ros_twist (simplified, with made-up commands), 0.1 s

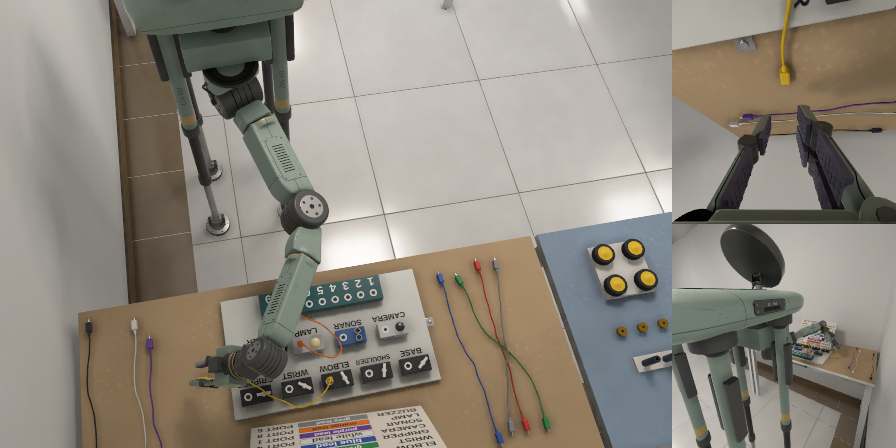R 855 -208 98, -15 -62 -77, 97 -23 0, 30. Base. Camera 1141 -40 1533, -37 15 -92, 24 97 6

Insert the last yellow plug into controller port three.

twist: {linear: {x: 0.000, y: 0.002, z: -0.099}, angular: {x: -0.01, y: -0.10, z: 0.09}}
gripper: {position: 0.030}
cmd_vel: {linear: {x: 0.000, y: 0.000}, angular: {z: 0.00}}
